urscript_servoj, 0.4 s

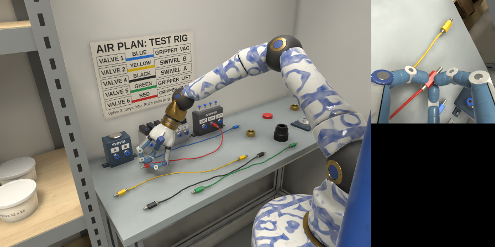R joints 13 54 53 92 -11 37 -5, 526 328 47, -4 58 -82, 84 46 28, 11, tips 0 -16 132, 9 5 131, -12 8 133. Torso joints 519. Base. Camera -224 462 532, 85 -32 -41, -37 -93 -5
servoj([0.2307, 0.9450, 0.9191, 1.6093, -0.1920, 0.6375, -0.0857])
rq_move(235)
set_thumb([0.000, -0.016, 0.132])
set_index([0.009, 0.005, 0.131])
set_middle([-0.012, 0.008, 0.133])
set_torso([0.519])
set_base([0.000, 0.000, 0.0000])

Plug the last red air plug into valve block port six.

servoj([0.3773, 0.7700, 0.9304, 1.7331, -0.0902, 0.5517, 0.0392])
rq_move(242)
set_thumb([0.000, -0.014, 0.131])
set_index([0.008, 0.005, 0.130])
set_middle([-0.010, 0.005, 0.131])
